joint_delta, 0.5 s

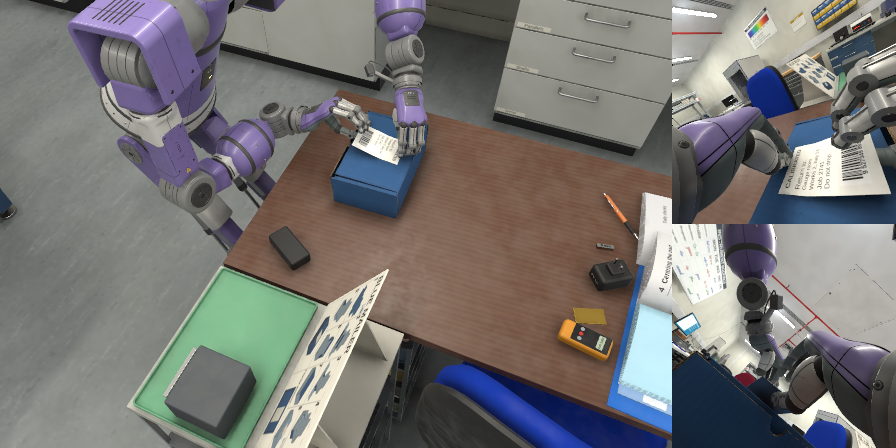R joints 32 9 -79 100 -101 -74 84, 372 96 865, 94 -1 -35, 34 16 93, 25, tips 15 25 124, 22 65 126, 4 64 125, -12 64 122. L joints -64 125 54 109 33 2 49, 476 94 838, 10 -35 -93, -55 76 -35, 0, tips 15 -47 122, 21 -53 125, 4 -48 124, -13 -51 122. Torso joints 409. Base. Camera 768 -765 1771, -29 52 -80, 90 44 -4

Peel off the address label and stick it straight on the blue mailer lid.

R462519509601556526413498t499502499i499500500m500500500r499501500 L497503499495501502501501t504475486i499518492m500506497r500499500 B500500500
